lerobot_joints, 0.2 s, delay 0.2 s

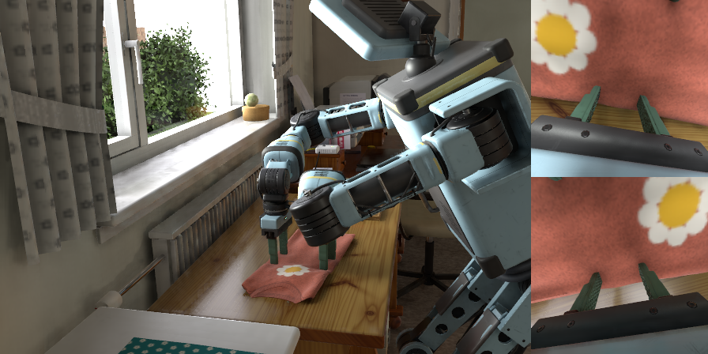R joints 106 25 -103 98 77 -74 -84, 467 -89 16, -2 1 -100, 34 94 0, 60. L joints 93 7 -96 107 63 -89 81, 337 -45 17, 2 -1 -100, -36 -93 0, 60. Torso joints 395. Base. Camera 409 1270 586, 6 -97 -25, -100 -5 -5
{"right_j1.pos": 105.8, "right_j2.pos": 25.3, "right_j3.pos": -102.8, "right_j4.pos": 98.1, "right_j5.pos": 77.4, "right_j6.pos": -74.0, "right_j7.pos": -84.5, "right_grip.pos": 55, "left_j1.pos": 92.9, "left_j2.pos": 7.0, "left_j3.pos": -96.0, "left_j4.pos": 106.9, "left_j5.pos": 62.6, "left_j6.pos": -88.6, "left_j7.pos": 80.7, "left_grip.pos": 55, "t1.pos": 395.2, "forward.pos": 0.0, "left.pos": 0.0, "turn_left.pos": 0.0}

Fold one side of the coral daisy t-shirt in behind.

{"right_j1.pos": 105.5, "right_j2.pos": 25.0, "right_j3.pos": -102.9, "right_j4.pos": 97.4, "right_j5.pos": 77.7, "right_j6.pos": -74.0, "right_j7.pos": -84.8, "right_grip.pos": 46, "left_j1.pos": 92.7, "left_j2.pos": 7.3, "left_j3.pos": -96.2, "left_j4.pos": 106.9, "left_j5.pos": 62.3, "left_j6.pos": -88.3, "left_j7.pos": 80.4, "left_grip.pos": 46, "t1.pos": 394.9, "forward.pos": 0.0, "left.pos": 0.0, "turn_left.pos": 0.0}
